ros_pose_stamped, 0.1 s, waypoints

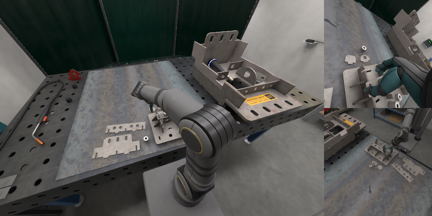R 455 38 151, -2 8 -100, 55 -83 -7, 46, tips 13 10 105, 18 68 106, 4 69 105. Base. Camera 16 135 628, 65 -21 -73, -30 -95 0
pose: {position: {x: 0.4554, y: 0.0384, z: 0.1514}, orientation: {x: -0.957, y: -0.289, z: -0.004, w: 0.039}}
gripper: {position: 0.0463}
thumb: {thumb_x: 0.0130, thumb_y: 0.0098, thumb_z: 0.1047}
index: {index_x: 0.0178, index_y: 0.0683, index_z: 0.1055}
middle: {middle_x: 0.0037, middle_y: 0.0689, middle_z: 0.1054}
base: {forward: 0.0000, left: 0.0000, turn_left: 0.000}

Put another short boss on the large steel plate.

pose: {position: {x: 0.4338, y: -0.0186, z: 0.1364}, orientation: {x: -0.980, y: -0.200, z: -0.001, w: 0.002}}
gripper: {position: 0.0459}
thumb: {thumb_x: 0.0131, thumb_y: 0.0095, thumb_z: 0.1047}
index: {index_x: 0.0178, index_y: 0.0690, index_z: 0.1054}
middle: {middle_x: 0.0038, middle_y: 0.0688, middle_z: 0.1056}
